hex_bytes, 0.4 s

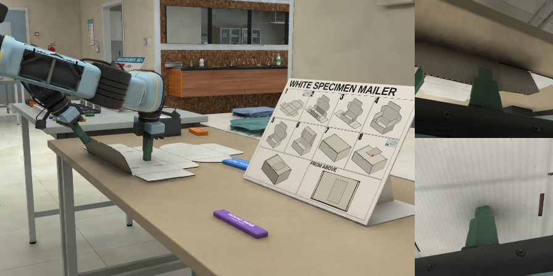R -188 315 1451, -9 98 15, 59 18 -79, 0. L -385 266 1481, 46 82 34, -59 0 80, 0. Base. Camera 331, 0 17 98, 100 0 0

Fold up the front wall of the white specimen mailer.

800800800800800800FFF754802846800800800FFF800800800
